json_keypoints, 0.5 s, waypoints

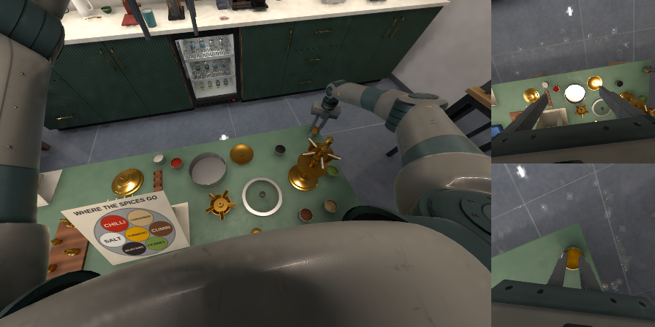R 666 -543 41, 0 0 -100, -49 -87 0, 27. L 733 77 539, 0 0 -100, 0 -100 0, 128. Base. Head -12 60. Camera 122 -16 764, 49 -10 -87, -21 -98 0
{"right": {"points": [665.9, -543.2, 161.4, 677.6, -522.4, 41.5, 654.6, -563.5, 41.4]}, "left": {"points": [733.7, 76.4, 659.0, 733.5, 2.7, 538.8, 733.3, 150.7, 539.2]}, "base": [0.0, 0.0, 0.000], "head": [-0.211, 1.045]}

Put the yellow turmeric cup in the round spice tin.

{"right": {"points": [663.4, -544.7, 189.4, 676.6, -521.5, 69.5, 650.8, -567.5, 69.4]}, "left": {"points": [733.0, 76.5, 659.5, 732.9, 2.7, 539.4, 732.8, 150.7, 539.6]}, "base": [-0.6, 0.2, 0.000]}
